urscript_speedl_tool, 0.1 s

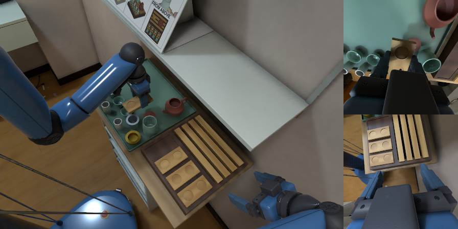R 239 614 181, -38 77 52, 81 0 59, 94. L -89 686 536, 3 100 3, 59 1 -80, 51. Base. Camera 778, 4 83 56, 100 -5 0

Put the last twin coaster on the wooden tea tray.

speedl(in_tool([0.000, 0.000, 0.000, 0.00, 0.00, 0.00]), a=5) # right
rq_move(0) # right
speedl(in_tool([-0.034, 0.163, -0.029, -0.02, 0.04, -0.01]), a=5) # left
rq_move(126) # left
set_base([0.000, 0.000, 0.00])
